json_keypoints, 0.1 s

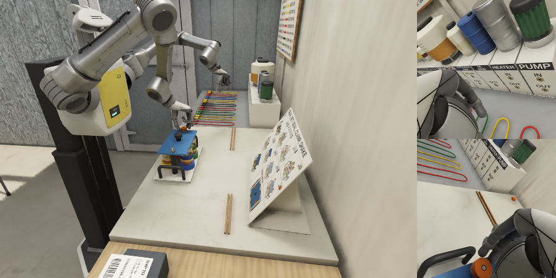R 386 93 143, 2 -1 -100, 76 65 1, 34, tips 14 26 134, 25 76 136, 7 76 135, -11 43 71. L 548 486 218, 0 0 -100, -67 -74 1, 19, tips 16 -26 123, 17 -76 123, 7 -47 80, -11 -43 71. Base. Camera 650 -870 583, -13 88 -46, 99 13 -2
{"right": {"points": [383.7, 94.1, 263.1, 365.6, 75.8, 142.9, 406.8, 110.6, 143.5], "thumb": [14.5, 25.7, 134.4], "index": [25.5, 75.8, 135.7], "middle": [6.5, 76.0, 135.0], "ring": [-10.6, 43.4, 71.3]}, "left": {"points": [548.4, 486.2, 337.8, 534.6, 471.1, 217.9, 561.0, 500.5, 217.7], "thumb": [15.6, -25.7, 122.6], "index": [17.1, -75.9, 123.4], "middle": [6.9, -46.8, 80.1], "ring": [-10.6, -43.4, 71.2]}, "base": [0.0, 0.0, 0.000]}

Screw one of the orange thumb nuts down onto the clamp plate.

{"right": {"points": [384.1, 93.9, 261.4, 368.8, 78.6, 141.2, 403.9, 108.0, 141.7], "thumb": [15.5, 31.8, 134.4], "index": [25.5, 69.8, 135.7], "middle": [6.5, 71.0, 135.0], "ring": [-10.6, 43.4, 71.4]}, "left": {"points": [548.7, 485.4, 338.1, 534.8, 470.3, 218.2, 561.4, 499.9, 218.0], "thumb": [15.8, -25.5, 122.6], "index": [17.4, -75.6, 123.4], "middle": [6.9, -46.8, 79.9], "ring": [-10.6, -43.3, 70.7]}, "base": [0.0, 0.1, 0.000]}
